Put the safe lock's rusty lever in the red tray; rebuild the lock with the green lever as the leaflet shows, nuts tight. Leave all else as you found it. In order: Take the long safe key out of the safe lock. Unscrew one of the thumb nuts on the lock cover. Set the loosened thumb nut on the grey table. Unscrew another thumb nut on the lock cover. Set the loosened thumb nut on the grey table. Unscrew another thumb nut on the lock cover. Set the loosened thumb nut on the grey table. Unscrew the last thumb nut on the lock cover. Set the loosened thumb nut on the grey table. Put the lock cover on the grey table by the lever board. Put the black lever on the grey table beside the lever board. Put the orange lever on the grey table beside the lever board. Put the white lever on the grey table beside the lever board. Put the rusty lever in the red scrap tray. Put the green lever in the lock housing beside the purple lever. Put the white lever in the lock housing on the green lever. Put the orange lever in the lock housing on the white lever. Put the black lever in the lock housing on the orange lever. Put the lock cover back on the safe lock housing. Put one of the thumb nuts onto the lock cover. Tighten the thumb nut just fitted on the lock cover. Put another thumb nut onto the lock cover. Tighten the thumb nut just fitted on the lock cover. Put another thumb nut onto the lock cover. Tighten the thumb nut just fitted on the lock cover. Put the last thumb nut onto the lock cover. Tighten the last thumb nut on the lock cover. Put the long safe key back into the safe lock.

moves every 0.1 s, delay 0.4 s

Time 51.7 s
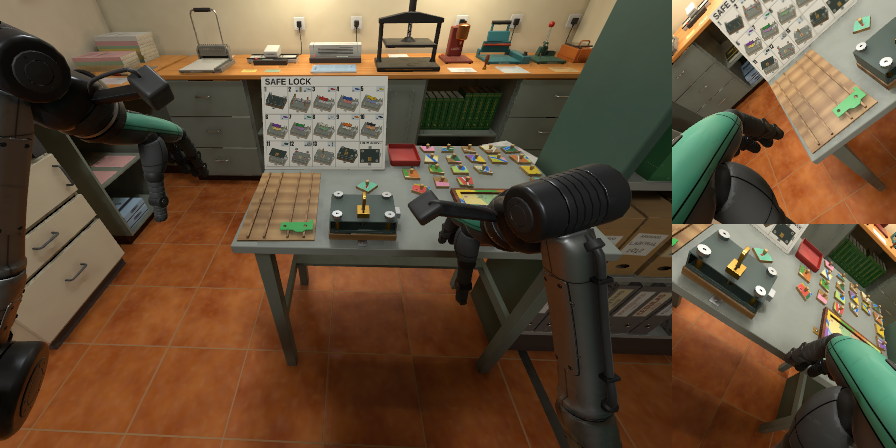C541 R545584322500600501511500599096t515488623i521606624m504606625r487607622l472604602e567601251 L440560340500600500490500401096t515512623i521394624m504394625r487393622l472396602e406579276 E506534

hold
B501500500
B505499500
B510497500
B514495500
B519494500
L501500501 B524493500
B528491500
B531490500
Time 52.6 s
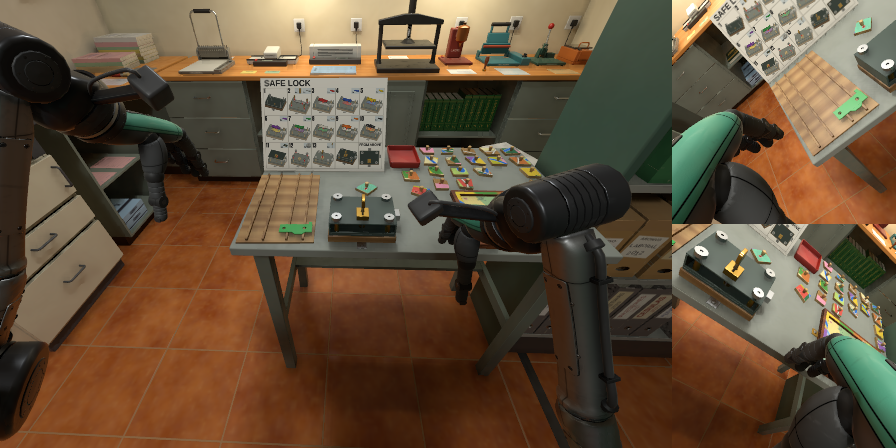C541 R545584322500600501511499599096t515488623i521606624m504606625r487607622l472604602e567601252 L440560340500600500490500401096t515512623i521394624m504394625r487393622l472396602e407579276 E506534

B534489500
B537489500
B540488500
B542487499
B543487500
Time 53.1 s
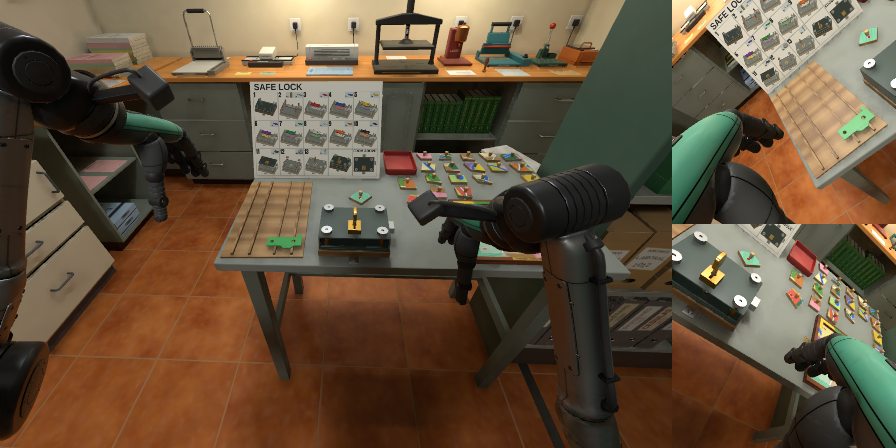C541 R545584322500600501511500599096t515488623i521606624m504606625r487607622l472604602e567601252 L440560340500600500490500401096t515512623i521394624m504394625r487393622l472396602e406579276 E506534

B544487500
B544486500
B543486500
B542487500
R500499499 B541488499
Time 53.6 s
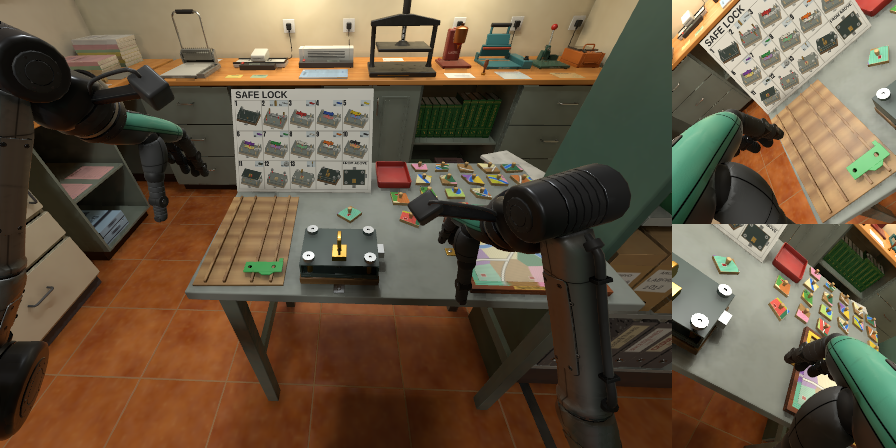C541 R545584322500600500511500599096t515488623i521606624m504606625r487607622l472604602e566601249 L440560340500600500490500401096t515512623i521394624m504394625r487393622l472396602e405579274 E506534

B539488500
B536489500
B533490500
B529491500
B525492500
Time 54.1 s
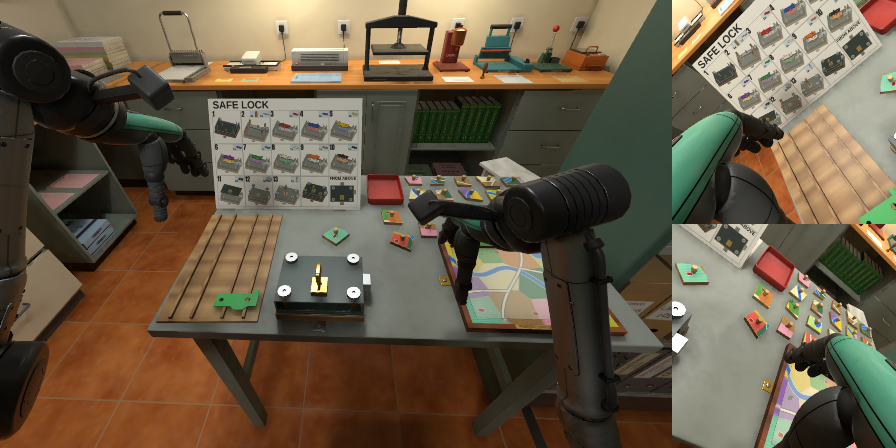C541 R545584322500600500511500599096t515488623i521606624m504606625r487607622l472604602e567601251 L440560340500600500490500401096t515512623i521394624m504394625r487393622l472396602e406579276 E506534

B521494500
B517495500
B512496500
B507498500
hold
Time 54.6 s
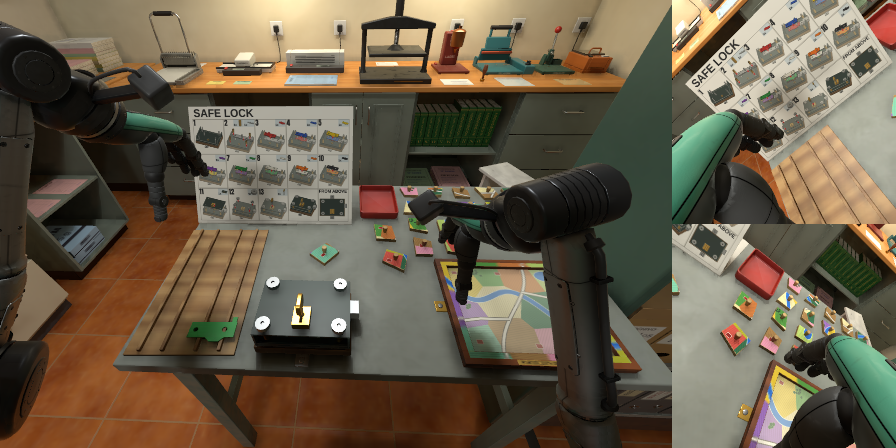C541 R545584322500600500511500599096t515488623i521606624m504606625r487607622l472604602e567601251 L440560340500600500490499401096t515512623i521394624m504394625r487393622l472396602e406579276 E506534

hold
hold
hold
hold
hold
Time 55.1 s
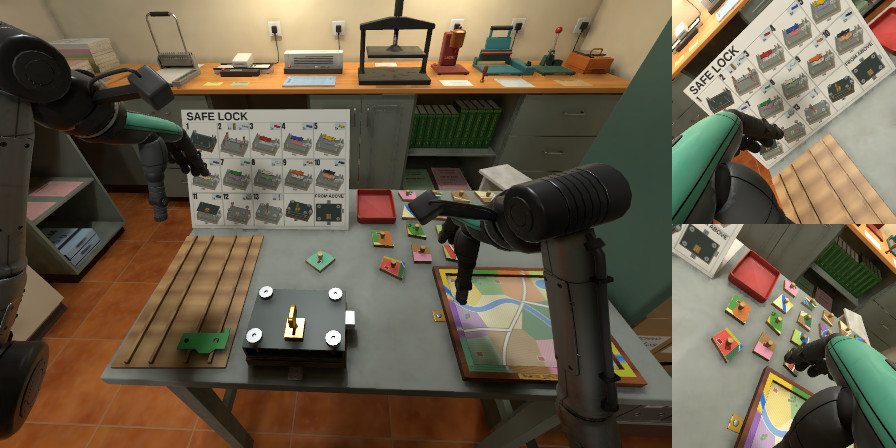C541 R545584322500600500511500599096t515488623i521606624m504606625r487607622l472604602e567601251 L440560340500600500490500401096t515512623i521394624m504394625r487393622l472396602e406579276 E506534

Ri501500500r500495501
Rm501500500r500472499l501485506
Ri502500500m502500500r501440477l505454502
Rr502442452l507437477
Rr505468448l506454454
